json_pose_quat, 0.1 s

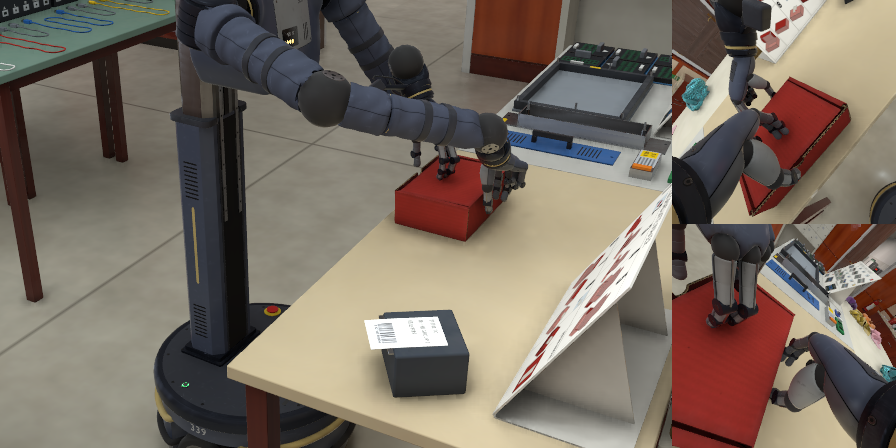R 589 12 855, 1 7 -100, 2 100 7, 44, tips 15 17 124, 24 76 126, 7 77 125, -10 40 66, -22 39 59. L 436 30 886, -3 1 -100, -95 30 3, 56, tips 15 -11 125, 24 -83 125, 7 -83 125, -10 -40 66, -22 -39 59. Base. Camera 1098 -1535 1624, -44 77 -46, 87 50 1
{"right": {"position": [0.589, 0.012, 0.855], "rotation": [0.002, 0.012, 0.999, 0.034], "gripper": 0.044, "thumb": [0.015, 0.017, 0.124], "index": [0.024, 0.076, 0.126], "middle": [0.007, 0.077, 0.125], "ring": [-0.010, 0.040, 0.066], "little": [-0.022, 0.039, 0.059]}, "left": {"position": [0.436, 0.030, 0.886], "rotation": [0.010, 0.591, -0.806, -0.013], "gripper": 0.056, "thumb": [0.015, -0.011, 0.125], "index": [0.024, -0.083, 0.125], "middle": [0.007, -0.083, 0.125], "ring": [-0.010, -0.040, 0.066], "little": [-0.022, -0.039, 0.059]}, "base": [0.000, 0.000, 0.000]}

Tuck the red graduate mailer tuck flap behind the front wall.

{"right": {"position": [0.591, 0.012, 0.858], "gripper": 0.039, "thumb": [0.015, 0.021, 0.124], "index": [0.024, 0.071, 0.126], "middle": [0.007, 0.073, 0.125], "ring": [-0.010, 0.041, 0.066], "little": [-0.021, 0.039, 0.059]}, "left": {"position": [0.435, 0.031, 0.890], "rotation": [0.012, 0.591, -0.807, -0.015], "index": [0.024, -0.082, 0.125], "middle": [0.006, -0.082, 0.126], "little": [-0.021, -0.039, 0.059]}}
